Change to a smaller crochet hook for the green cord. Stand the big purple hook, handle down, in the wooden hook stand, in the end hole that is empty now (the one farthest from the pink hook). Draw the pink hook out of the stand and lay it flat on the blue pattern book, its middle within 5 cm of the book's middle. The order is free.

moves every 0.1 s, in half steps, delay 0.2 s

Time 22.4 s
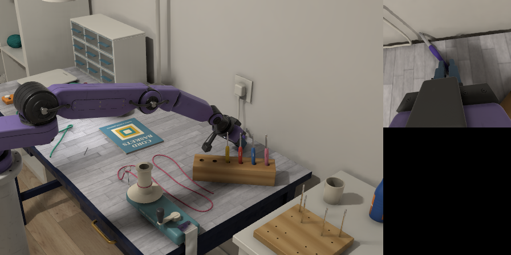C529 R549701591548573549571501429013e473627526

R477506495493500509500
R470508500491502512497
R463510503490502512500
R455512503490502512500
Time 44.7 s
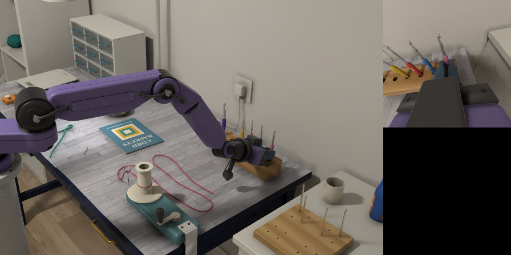C529 R567684552569541560565500424012e487608502

R494432496499502504500
R475448490495506515500
R452472485492510524500
R437492489492512531500
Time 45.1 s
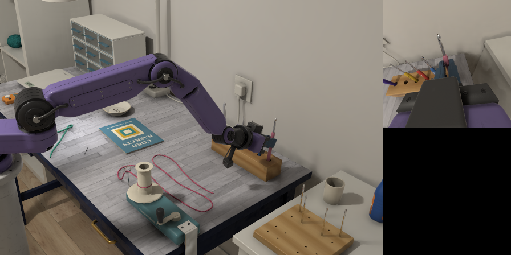C529 R566672551569542559565501424012e485596501

R427502498490512531500
R419508512488512532500
R413510523487510534500
R408512535487510534500
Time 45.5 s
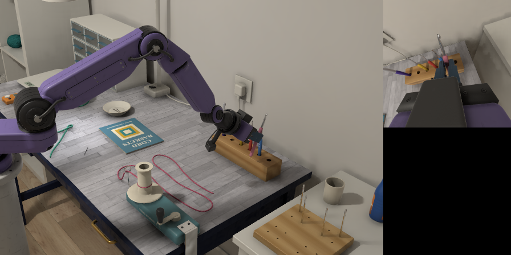C529 R553668549563559550557508418012e479580503

R405516542486510533500
R402516552485508531500
R404516553485510531500
R406516557487510528500
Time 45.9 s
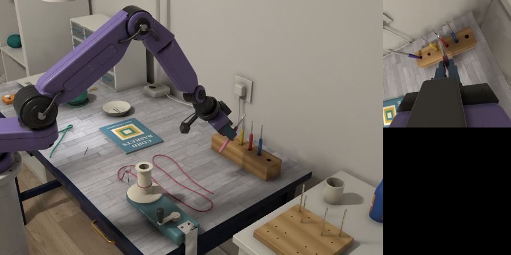C529 R533671556549578539548513413012e470572511

R408518556486508526500
R412518557486508526500
R416516557486510526500
R416518556485510524500
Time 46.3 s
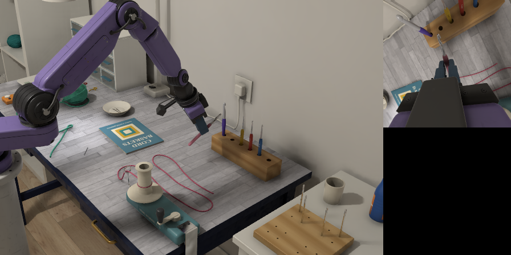C529 R513675568533590527538513409012e461570523

R415520554485510522500
R414522556485510524500
R415522558487510524500
R416522557487510524500
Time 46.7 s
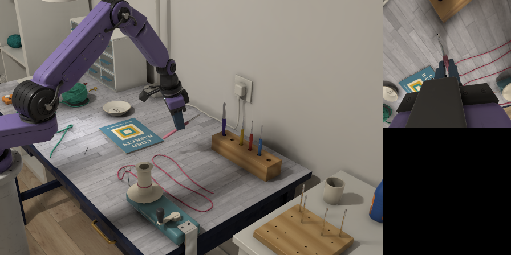C529 R494679580517598514529508405012e454574535

R416524557487510524500
R416526556488510526500
R416528556490508527500
R419532552493506528500
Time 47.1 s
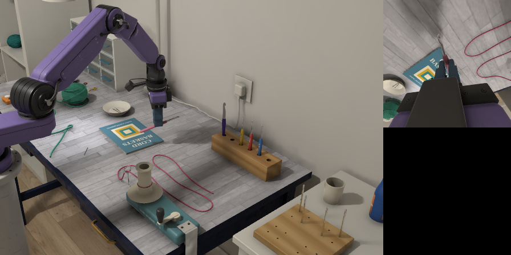C529 R475684592500600503520503402012e448582548

R424532548496506529500
R438526539496504525500
R454518527497502516500
R475510513499502509500
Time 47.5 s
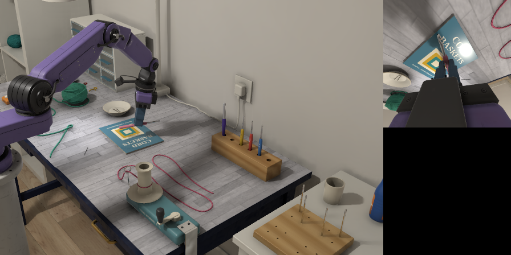C529 R456691604478598497514500401012e443595557

hold
hold
hold
R499514504502498499500
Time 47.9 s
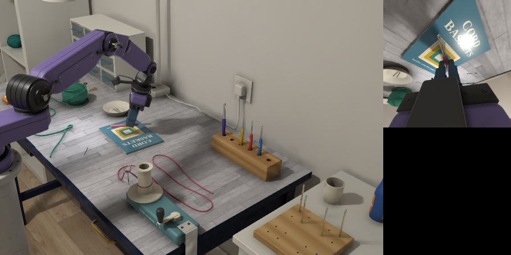C529 R450694607470595496513500401012e441601560

R498528505502496499500
R497530503500496500500
R501524502
R501518497
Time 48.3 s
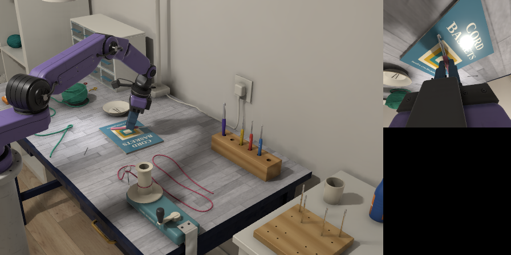C529 R450698608471596496515501401012e441604560

R501514497500500500524
hold
hold
hold
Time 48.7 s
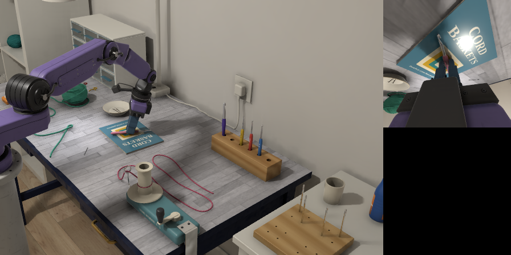C529 R450701608471595496515500401012e441608561

hold
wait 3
R499482498
R497462497500500500540
R495442493500500500540
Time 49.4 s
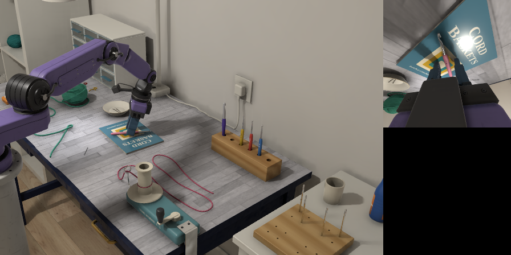C529 R450701608471596496515500401036e441608561

R492430490500500500540
R493426486500500500540
R491430482501500502540
R493446486501498502523
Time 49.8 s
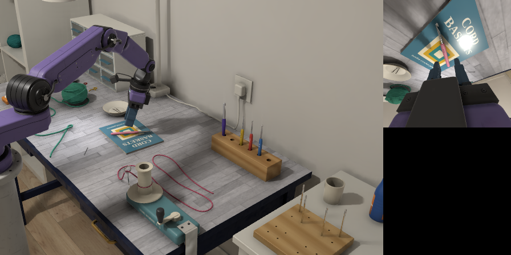C529 R449689607471596496515501401040e441596559

R495464491
R498484494498500501500
R499496498
hold
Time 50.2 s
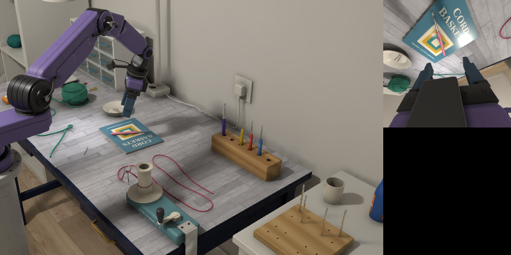C529 R447677604470595497516502401077e440585555

hold
hold
hold
hold
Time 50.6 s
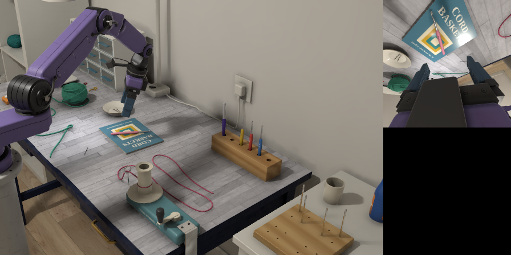C529 R447677603470595496516501401094e440584555

hold
hold
hold
hold
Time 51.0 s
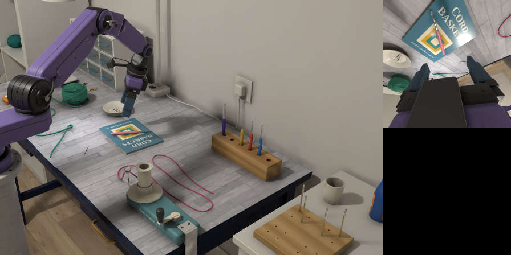C529 R447677604470595496516501401094e440584555

done
